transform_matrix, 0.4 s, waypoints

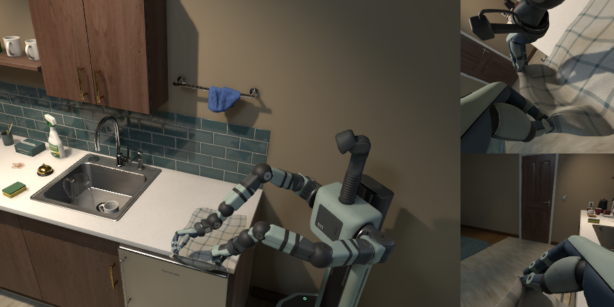R 760 -208 1004, 66 44 -61, 69 -69 24, 0, tips 11 33 105, 17 42 105, 3 42 106, -11 39 103. L 632 -76 999, 10 0 -99, -71 70 -7, 0, tips 14 -33 105, 14 -44 106, 5 -38 54, -8 -36 47. Camera 1137 791 2086, -45 -74 -50, -87 48 7
right matrix: 0.317 0.685 0.656 0.760 0.579 -0.687 0.439 -0.208 0.751 0.240 -0.614 1.004; gripper: 0.000; thumb: 0.011 0.033 0.105; index: 0.017 0.042 0.105; middle: 0.003 0.042 0.106; ring: -0.011 0.039 0.103
left matrix: -0.697 -0.710 0.100 0.632 -0.714 0.700 -0.002 -0.076 -0.069 -0.073 -0.995 0.999; gripper: 0.000; thumb: 0.014 -0.033 0.105; index: 0.014 -0.044 0.106; middle: 0.005 -0.038 0.054; ring: -0.008 -0.036 0.047

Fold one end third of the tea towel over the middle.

right matrix: 0.325 0.699 0.637 0.709 0.483 -0.702 0.523 -0.268 0.813 0.138 -0.565 1.025; thumb: 0.015 0.054 0.097; index: 0.016 0.029 0.100; middle: 0.004 0.034 0.103; ring: -0.011 0.039 0.102
left matrix: -0.639 -0.686 0.346 0.581 -0.732 0.681 -0.003 -0.136 -0.234 -0.255 -0.938 1.022; thumb: 0.014 -0.044 0.102; index: 0.016 -0.033 0.102; ring: -0.008 -0.035 0.048
